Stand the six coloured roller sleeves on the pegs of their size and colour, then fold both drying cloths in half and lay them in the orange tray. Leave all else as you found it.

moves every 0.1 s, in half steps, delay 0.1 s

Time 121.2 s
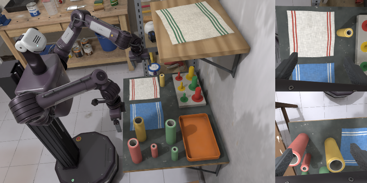C546 R449719405500600500493500600110e384634365 L480719507512597519599490490088e401638525

L518508516510530493500e507510512
L516508515510530493500e505508512
L517508513511530491500e506510516
L519506512511530491497e509512519
L521506512513530491500e508514521
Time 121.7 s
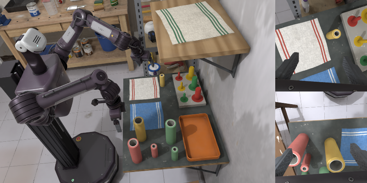C546 R449719405500600500493500600110e384634365 L486721511526594524590486460081e402640529

L521506512514530489500e508516523
L521506512512530489500e507518527
L521504512512530489497e506518529
L521504514512530487500e506518529
L521506512512528487500e506520531
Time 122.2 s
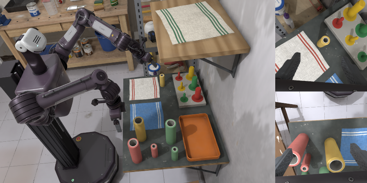C546 R449719405500600500493500600110e384634365 L492723514542587525573484434078e403644537

L522508511512528489500e508524531
L524506509514530489500e506526531
L524504511514530487500e503526532
L524504511512530487496e502528536
L523504513512528487500e501530538
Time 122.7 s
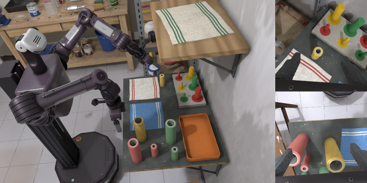C546 R449719405500600500493500600110e384634365 L499725517558579522550487414078e404650546

L523506513512528489494e501532538
L522506511512530489500e496526534
L522506511512530487500e492524533
L520506510512530487500e494532536
L521506508514528489500e496538536
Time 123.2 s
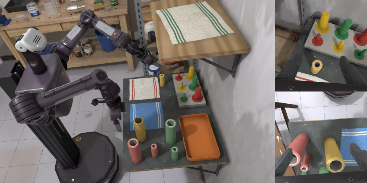C546 R449719405500600500493500600110e384634365 L506727520571570513523494403072e402657557

L519504508511524491500
L515504506507516492500
L506502502504510495497
hold
hold
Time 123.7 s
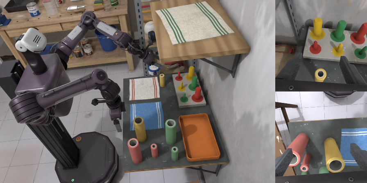C546 R449719405500600500493500600110e384634365 L510729521577564506506501400072e401662563

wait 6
L496496499
hold
hold
hold
hold
R499496496501498498500
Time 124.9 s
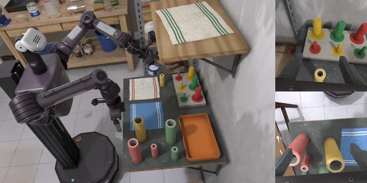C546 R449719405500600500493500600110e384634365 L510728521577564505506501400069e400662563

R500494487499498496500
R502490478499496496500
R505486470500492494500
R505482462498490491500
R503480453499490489500
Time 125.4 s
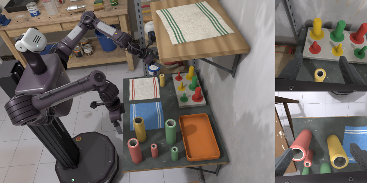C546 R450716398505600500488501599110e379634362 L510728521577564505506501400069e400662563

R502478449500488487500
R502478442498484487500
R500478437496482486500
R496478434496482486500
R493480431496480486500
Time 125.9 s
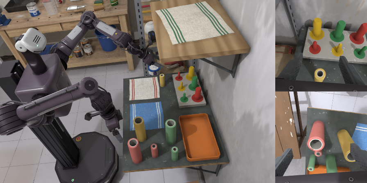C546 R451710382518598500473505596110e367638354 L510728521577564505506501400069e400662563

R492484429494476486500
R489488430494474486500
R486494435494470486500
R482500439492468485500
R483506443491466487500
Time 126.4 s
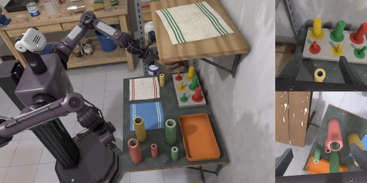C546 R449708365530595502452513587110e356644347 L510728521577564505506501400069e400662563

R485514452489462488500e467548470
R486520461489458488500e474558467
R488526469487456488500e480560469
R494528479485452487500e486562471
R498530491485450487500e495564474
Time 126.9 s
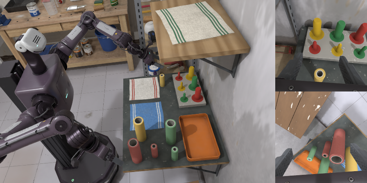C546 R446713353540591506425528560110e346659338 L510728521577564505506501400069e401662563

R503532503482448489500e505562476
R509532513481444488500e511560478
R513532520479442488500e522558481
R515528527477440487500e528558483
R520522533475438486500e534554485
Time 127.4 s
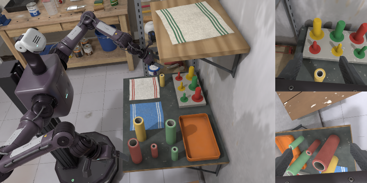C546 R449722355545588514411544509110e346676332 L510728521577564505506501400069e401662563

R522518538473438486500e541546489
R523514542471440485500e540538491
R523508544469440485500e545532494
R523504544469440485500e549528496
R523502544467442484500e546520499
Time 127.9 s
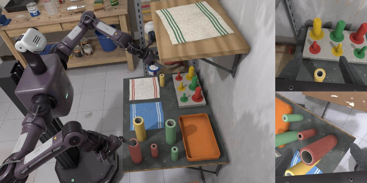C546 R455727366548586518431549447110e355687329 L510728521577564505506501400069e401662563

R521496542467446486500
R518494537467450486500
R517492534468452487500
R516490532468456489500
R513488527470460489500e538498507
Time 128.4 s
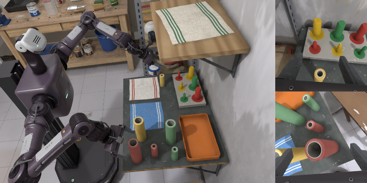C546 R462726376551585515474532409110e366691330 L510728521577564506506501400069e400662563

R512488522472464490500e527488506 Le503498497
R509488519474468490500e524490505
R510486517476470491500e525490507
R506490514479476494500e521490506
R505492510483482495500e517490505
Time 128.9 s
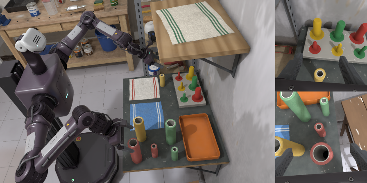C546 R465723381554584511505509401110e373689331 L510728521577564505506501400069e400662563

R504492509488486497500
R500494506492492498500
R499496502496496499500
hold
R498498501
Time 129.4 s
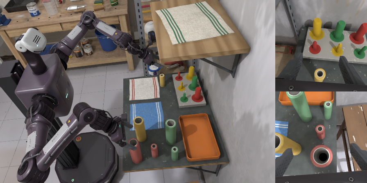C546 R466722383555583509515500401110e376687332 L510728521577564505506501400069e400662563

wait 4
R495496503
hold
hold
hold
R499506502500500500495 L499514502498500506500
R499518502498500499486 L501530502499500512500
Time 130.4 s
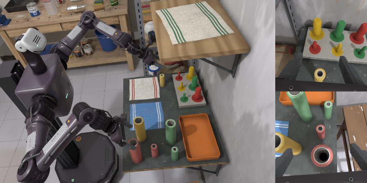C546 R466722383555583509515500401110e375687332 L510728521577564505506501400069e400662563

R503530503 L504548501498500520500
R507540504501500498480 L504562501498500527500
R505544504 L503568503498500527500e538534471
R501544502500500500492 L501568502498500522500e535536473
R497544503 L498568501497500516500
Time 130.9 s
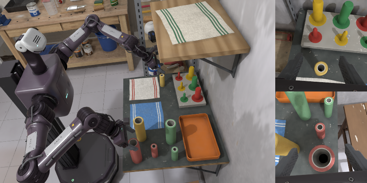C546 R467731383555583508515500401090e374689331 L512742521563578504506500400069e407667558

R495546503 L498566499499500510500
R496546501 L498566499
R498544499 L496562499
R498534499 L498546499e511536497
R498520501501500498497 L498528499e508534500
